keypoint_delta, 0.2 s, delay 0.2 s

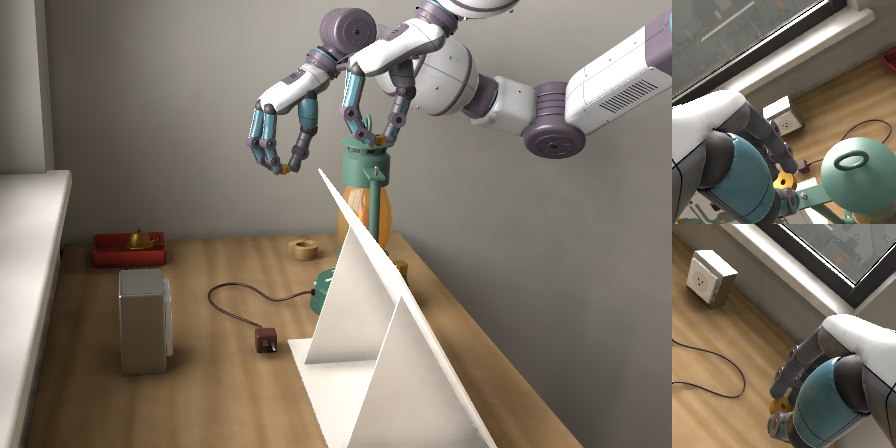R -78 394 1578, -4 100 -2, -90 -5 -44, 15, tips 22 39 153, 34 75 154, 9 75 154. L 71 291 1362, 0 100 0, 94 0 35, 15, tips 21 -40 153, 34 -75 154, 9 -76 154. Base. Camera 598, 1 30 95, 100 -3 0

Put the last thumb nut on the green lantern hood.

R499501500487499493514500507t501522493i498488497m499491496 L502526502486499495514499506t501477492i498511496m499513495 B500500500
